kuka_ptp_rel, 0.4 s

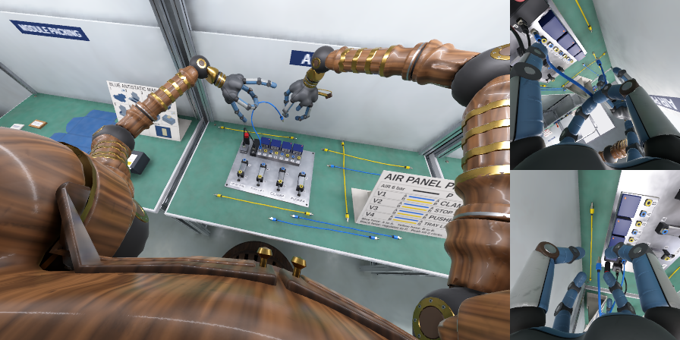R joints 18 99 -114 76 108 -54 -90, 824 11 265, 13 22 -97, -79 61 3, 58, tips 0 -39 179, 39 0 179, 0 38 179, -39 0 179. L joints 57 63 -78 89 107 -68 -144, 765 180 319, 15 -81 -57, 97 22 -6, 0, tips 0 9 164, 116 0 177, 0 -8 164, -116 0 177. Torso joints 443. Base. Camera 104 19 871, 49 13 -86, 25 -97 0

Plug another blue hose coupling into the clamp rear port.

R: PTP_REL {A1 -4.26, A2 -1.19, A3 -1.65, A4 -1.89, A5 -2.07, A6 0.90, A7 3.18}
R: GRIP(52.2)
R: SET_thumb({thumb_x 0.0, thumb_y 2.1, thumb_z 0.0})
R: SET_index({index_x -2.4, index_y 0.0, index_z 0.3})
R: SET_middle({middle_x -0.1, middle_y -1.4, middle_z -0.1})
R: SET_ring({ring_x 1.1, ring_y 0.0, ring_z 0.0})
L: PTP_REL {A1 0.01, A2 -0.08, A3 -0.03, A4 -0.09, A5 -0.01, A6 0.00, A7 -0.13}
SET_torso({t1 1.0})
